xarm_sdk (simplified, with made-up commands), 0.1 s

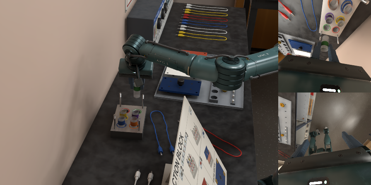R 382 -165 327, 0 0 -100, 0 -100 0, 110. L 290 698 148, 36 -18 -91, 45 89 0, 24. Base. Camera -882 1143 889, 79 -31 -52, -35 -94 2
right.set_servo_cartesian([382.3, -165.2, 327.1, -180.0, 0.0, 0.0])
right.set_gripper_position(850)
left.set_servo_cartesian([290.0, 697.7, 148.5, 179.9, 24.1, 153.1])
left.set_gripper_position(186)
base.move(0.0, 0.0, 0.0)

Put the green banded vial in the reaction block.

right.set_servo_cartesian([382.1, -165.2, 326.9, -180.0, 0.0, 0.0])
left.set_servo_cartesian([290.0, 697.7, 143.5, 179.9, 24.1, 153.1])
left.set_gripper_position(148)
